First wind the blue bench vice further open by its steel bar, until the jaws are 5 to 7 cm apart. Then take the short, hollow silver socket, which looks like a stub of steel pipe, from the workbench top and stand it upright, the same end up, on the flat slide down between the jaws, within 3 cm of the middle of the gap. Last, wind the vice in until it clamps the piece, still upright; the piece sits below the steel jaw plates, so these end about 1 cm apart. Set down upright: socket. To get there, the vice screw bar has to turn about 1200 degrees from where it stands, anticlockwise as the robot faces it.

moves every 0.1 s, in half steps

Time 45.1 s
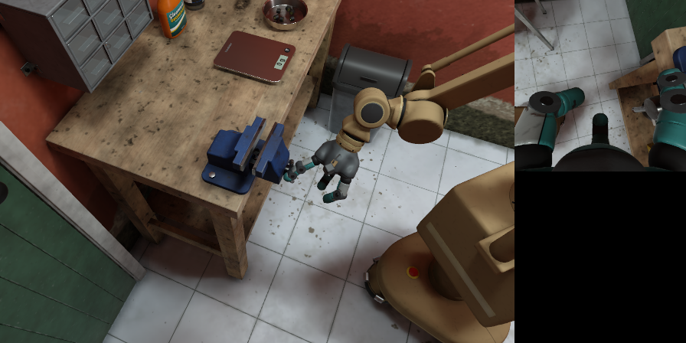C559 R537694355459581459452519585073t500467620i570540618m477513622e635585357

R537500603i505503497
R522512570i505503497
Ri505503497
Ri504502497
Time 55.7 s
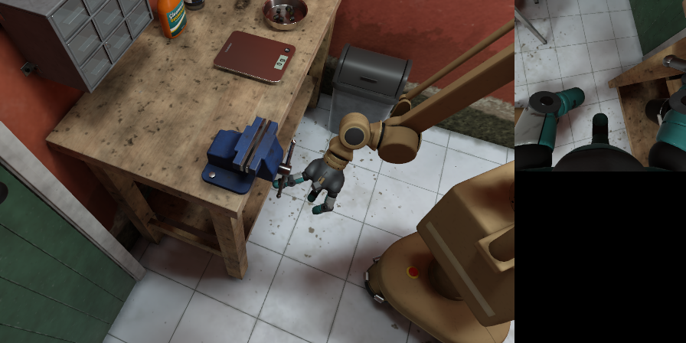C559 R532720356458581459452518586087t500467620i588551603m477513622e615600362

R495492489
R497492489
R497494489
R497492489
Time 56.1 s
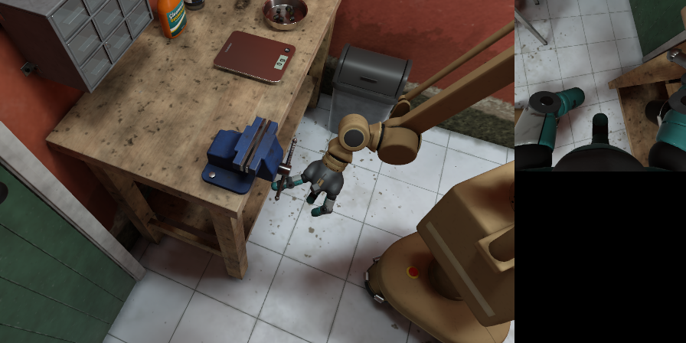C559 R532719355459581459451518586087t500467620i588551604m477513622e616600361

R495492489
R496490490
R496490490
R497490491i502501498
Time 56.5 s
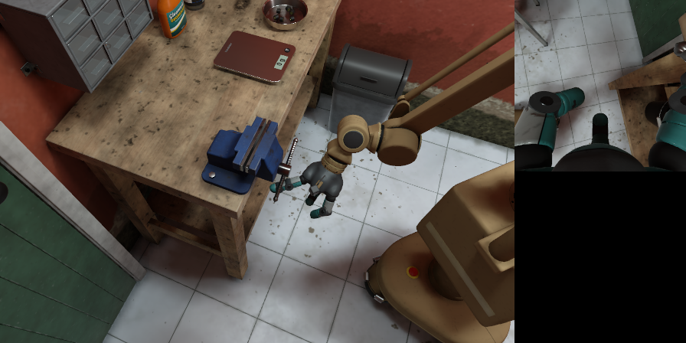C559 R531717352459581459451518586087t500467620i588551604m477513622e616599360

R497490491
R497490491
R497488491i501501499
R497488491
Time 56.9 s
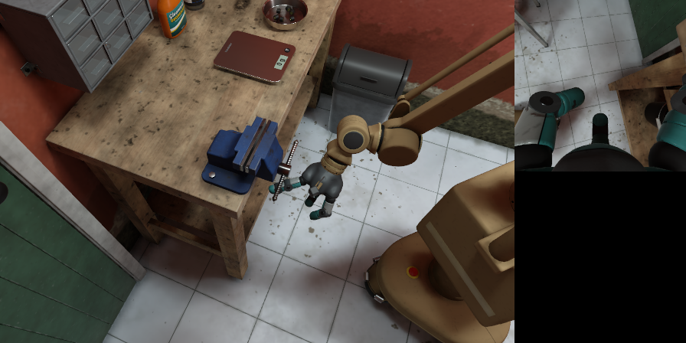C559 R530715351459581459451518585087t500467620i588551604m477513622e617598359

R497488491
R496488493i502501498
R497488494i502501498
R499488496i502501498
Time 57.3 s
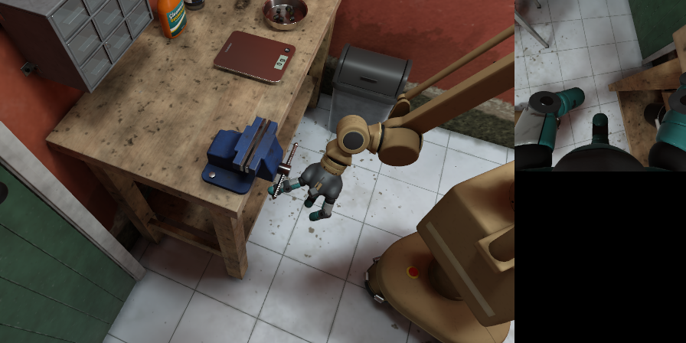C559 R529713349459581459451518585086t500467620i587550605m477513622e618597358

R499488496
R499486496
R499486496
R499486496
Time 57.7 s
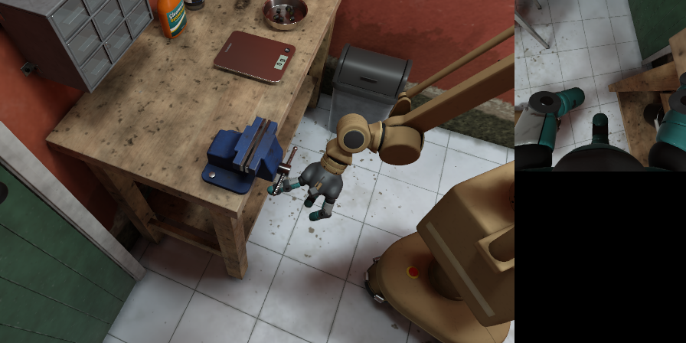C559 R529711348459582459451518585086t500467620i587550605m477513622e620595357

R499486499
R499486499
R499486499
R499486499
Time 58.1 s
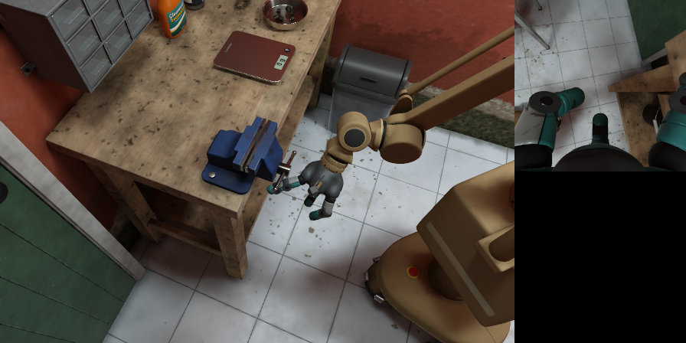C559 R529708348459582459451518585086t500467620i586550606m477513622e621594356

R499486499
R500486500i502501498
R500486500
R501486501
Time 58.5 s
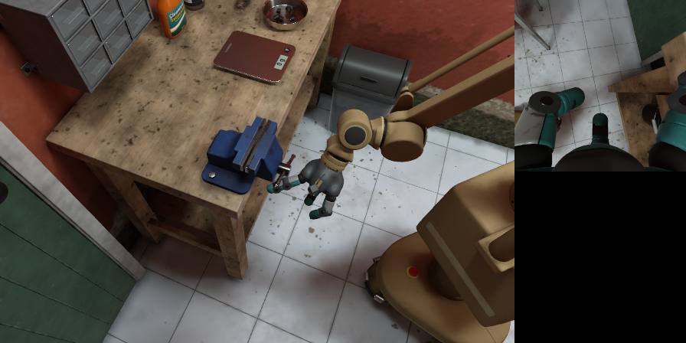C559 R528706347459582459451518585085t500467620i585549607m477513622e623593356

R501484501i502501498
R500484503i502501498
R500484503i502501498
R501484504i502501498
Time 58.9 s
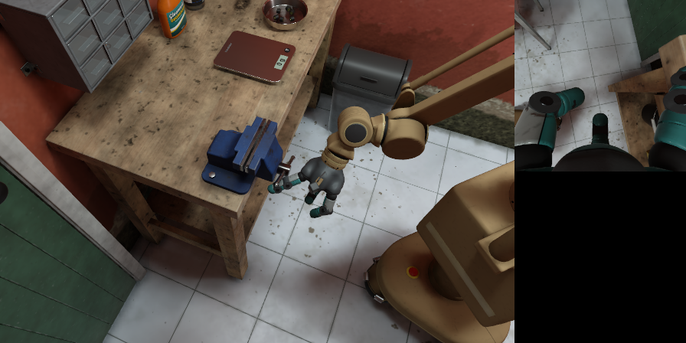C559 R528704347459582459451518585082t500467620i582547610m477513622e624592356

R501484504i502501498
R501484507i502501498
R501484507i502501498
R503484509i502501498
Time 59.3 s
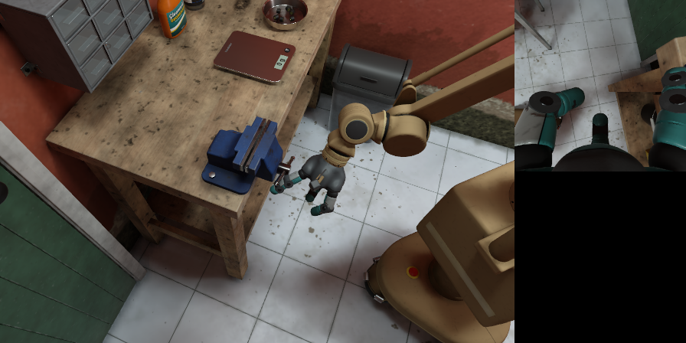C559 R529702348460582459450518585076t500467620i574543617m477513622e626591355

R501484510i502501498
R501484510i502501498
R501500501500500500500i502501498
R500504500499502501500
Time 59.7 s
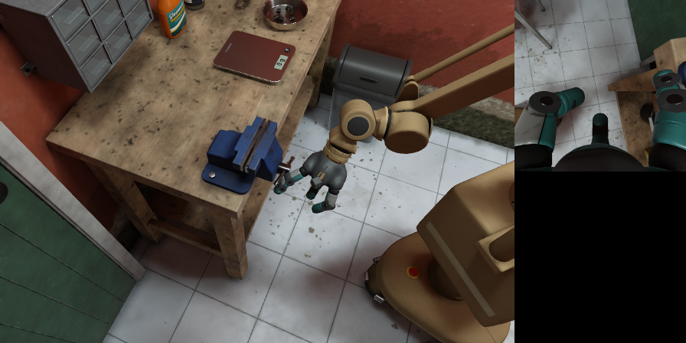C559 R529700348460582459450518585071t500467620i567539620m477513622e627590355

Ri505503497
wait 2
Ri505503497
R497498503t500496500i496498501m497502500
R500504500t500488500i464479498m484509497
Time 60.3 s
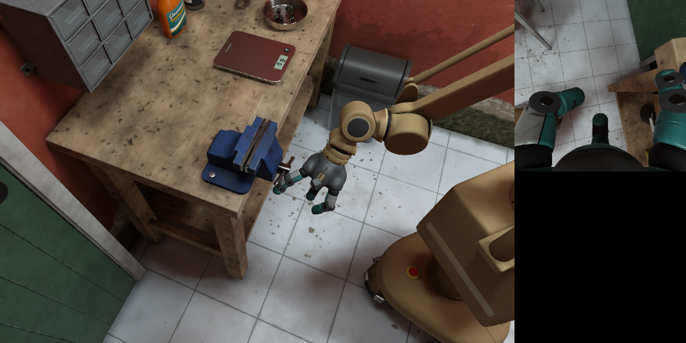C559 R529700348459582459450518585072t500467620i568539619m476514622e627590355

R503512497t500485500i464479496m482511497
R517516492t500485500i477487497m481511498
R533514488t500487500i501501499m484509499
R553508489t500487499i513507501m486508499
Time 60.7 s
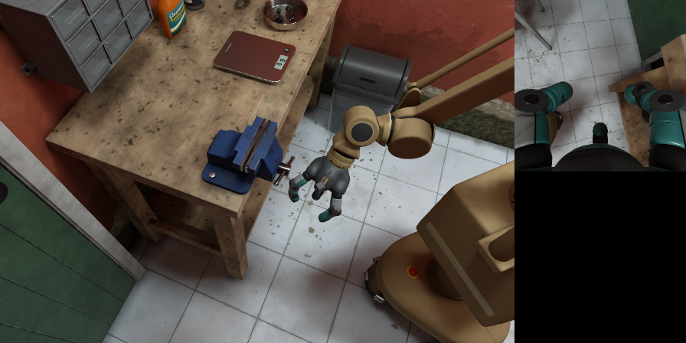C559 R531703347459582459450518585071t500452620i538522618m460523620e627590355

R568504490t500488499i515509501m488507499
R578494495t500488499i514508500m488507499
R578486498500500500500t500488500i513507500m488507500
R566482500t500488500i512507500m488507500
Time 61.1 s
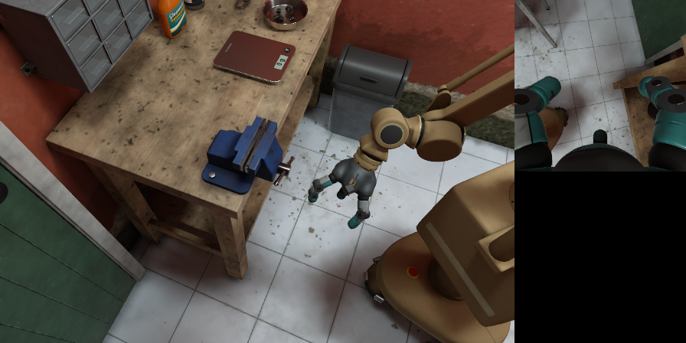C559 R548703345459581459451518585107t500436619i555532620m445532620e635585354

R549484503t500490501i511506500m489506500
R528490504t500488500i511506500m489506500
Rt500493501i507504500m493504500
Rt500495500i504503500m496502500
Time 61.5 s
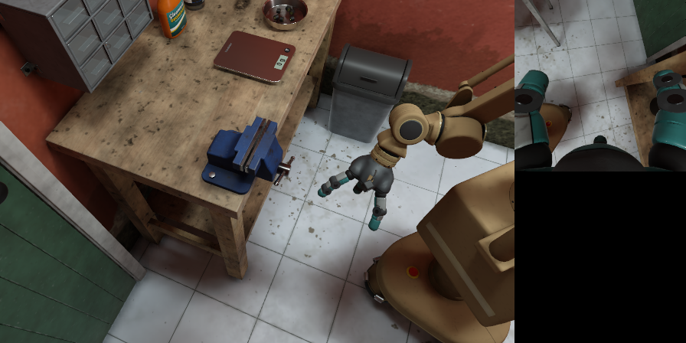C559 R555700346459581459451518585133t500422620i568539620m431540620e641582354

Rt500498500
hold
hold
hold
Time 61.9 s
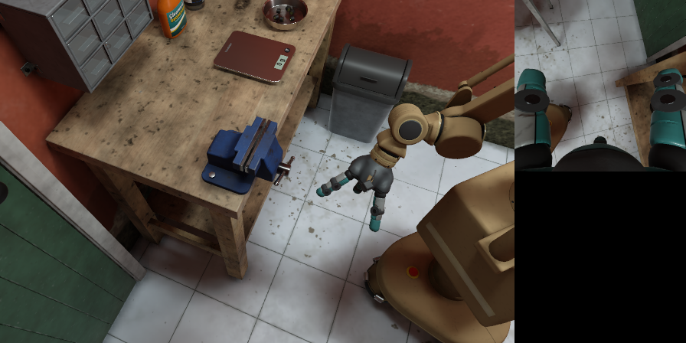C559 R555700346459581459451518585133t500420620i570540620m430540620e641582354

hold
hold
hold
hold
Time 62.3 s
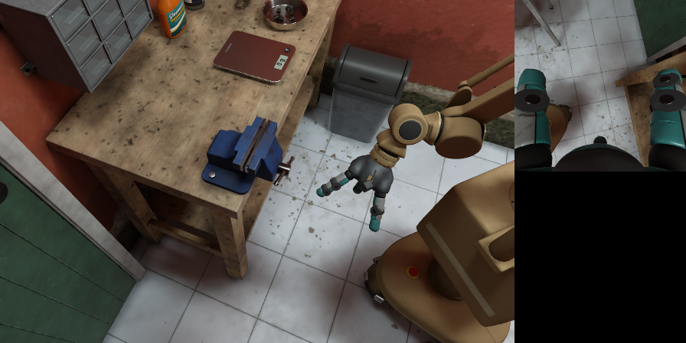C559 R555700346459581459451518585133t500420620i570540620m430540620e641582354

hold
hold
hold
hold
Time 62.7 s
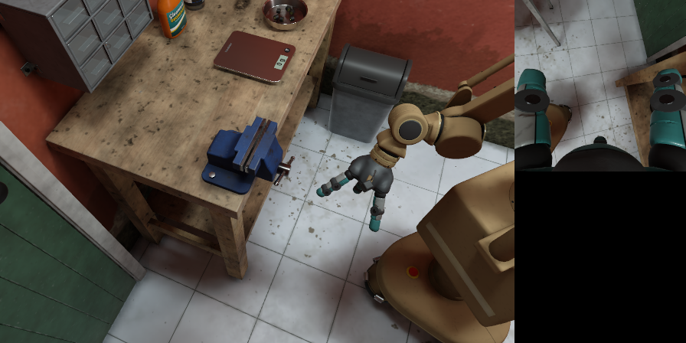C559 R555700346459581459451518585133t500420620i570540620m430540620e641582354

done
